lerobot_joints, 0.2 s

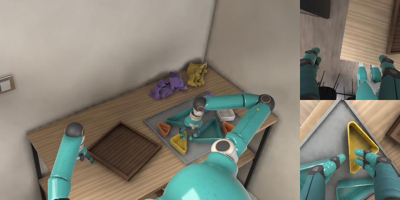R joints 105 118 -74 137 104 -72 4, 363 -338 71, 10 8 -99, 75 65 13, 20, tips 0 -19 145, 12 18 146, -12 18 146. L joints 126 86 -70 106 -68 104 -38, 468 275 210, 0 0 -100, 0 -100 0, 126, tips 0 75 145, 12 -74 147, -12 -74 147. Torso joints 356. Base. Camera -380 828 1469, 50 -57 -65, -71 -70 7
{"right_j1.pos": 104.8, "right_j2.pos": 117.7, "right_j3.pos": -74.4, "right_j4.pos": 137.4, "right_j5.pos": 103.9, "right_j6.pos": -72.1, "right_j7.pos": 3.9, "right_grip.pos": 16, "right_thumb_x.pos": 0.0, "right_thumb_y.pos": -19.1, "right_thumb_z.pos": 145.2, "right_index_x.pos": 11.5, "right_index_y.pos": 17.8, "right_index_z.pos": 146.2, "right_middle_x.pos": -11.5, "right_middle_y.pos": 17.8, "right_middle_z.pos": 146.2, "left_j1.pos": 126.3, "left_j2.pos": 86.2, "left_j3.pos": -69.6, "left_j4.pos": 106.3, "left_j5.pos": -68.0, "left_j6.pos": 104.3, "left_j7.pos": -37.5, "left_grip.pos": 100, "left_thumb_x.pos": 0.0, "left_thumb_y.pos": 75.1, "left_thumb_z.pos": 145.4, "left_index_x.pos": 11.5, "left_index_y.pos": -74.1, "left_index_z.pos": 146.5, "left_middle_x.pos": -11.5, "left_middle_y.pos": -74.1, "left_middle_z.pos": 146.5, "t1.pos": 355.9, "forward.pos": 0.0, "left.pos": 0.0, "turn_left.pos": 0.0}

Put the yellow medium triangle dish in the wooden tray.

{"right_j1.pos": 103.1, "right_j2.pos": 117.5, "right_j3.pos": -75.6, "right_j4.pos": 138.0, "right_j5.pos": 101.8, "right_j6.pos": -69.3, "right_j7.pos": 4.3, "right_grip.pos": 16, "right_thumb_x.pos": 0.0, "right_thumb_y.pos": -19.4, "right_thumb_z.pos": 145.3, "right_index_x.pos": 11.5, "right_index_y.pos": 18.2, "right_index_z.pos": 146.3, "right_middle_x.pos": -11.5, "right_middle_y.pos": 18.2, "right_middle_z.pos": 146.3, "left_j1.pos": 126.3, "left_j2.pos": 86.2, "left_j3.pos": -69.6, "left_j4.pos": 106.3, "left_j5.pos": -68.0, "left_j6.pos": 104.3, "left_j7.pos": -37.6, "left_grip.pos": 100, "left_thumb_x.pos": 0.0, "left_thumb_y.pos": 75.1, "left_thumb_z.pos": 145.4, "left_index_x.pos": 11.5, "left_index_y.pos": -74.1, "left_index_z.pos": 146.5, "left_middle_x.pos": -11.5, "left_middle_y.pos": -74.1, "left_middle_z.pos": 146.5, "t1.pos": 355.9, "forward.pos": -0.1, "left.pos": 0.0, "turn_left.pos": 0.0}
